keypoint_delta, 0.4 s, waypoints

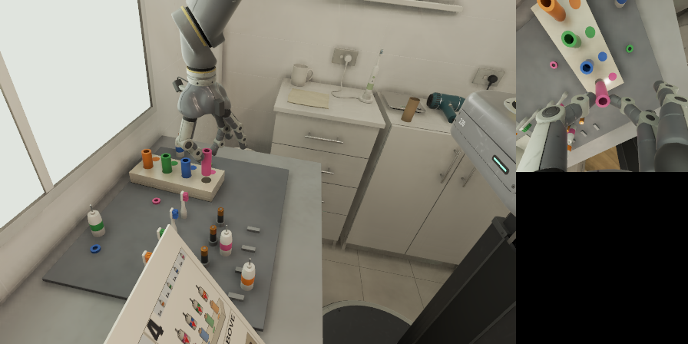R -90 388 617, 4 100 4, 71 -5 70, 19, tips 0 -22 175, 30 96 176, 0 21 177, -30 94 176. Base. Camera 523, 6 58 81, 100 -10 0

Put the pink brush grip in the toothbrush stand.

R498517494513498517492499496t500509497i500500500m500487495r500500500 B500500500
